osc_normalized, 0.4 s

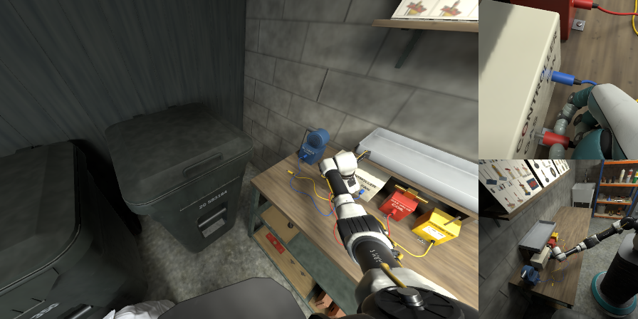R 442 -677 41, 52 -33 -79, -85 -29 -44, 2, tips 17 34 106, 21 57 108, 6 45 63, -10 43 56, -22 42 51. Base. Camera 96 -27 676, 70 -20 -68, -27 -96 1

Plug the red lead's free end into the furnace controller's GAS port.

[0.023, -0.060, 0.004, 0.000, 0.000, 0.000, 1.00, 0.007, 0.027, -0.019, 0.003, -0.030, -0.027, 0.000, 0.000, 0.000, 0.000, 0.000, 0.000, 0.000, 0.000, 0.000, 0.000, 0.000, 0.000]
